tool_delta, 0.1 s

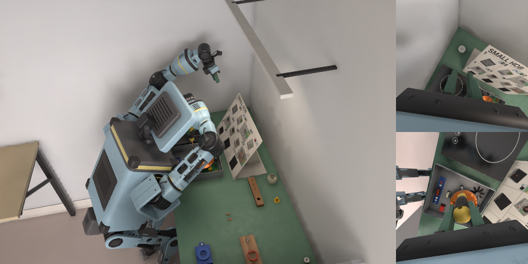R -135 1238 1326, 2 100 0, 70 -1 71, 31. L 21 1101 1605, 27 96 12, 44 -1 -90, 22. Base. Camera 1454, -5 68 73, 100 8 0

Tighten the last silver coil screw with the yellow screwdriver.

R499498503501499546491 L500500500 B500500500
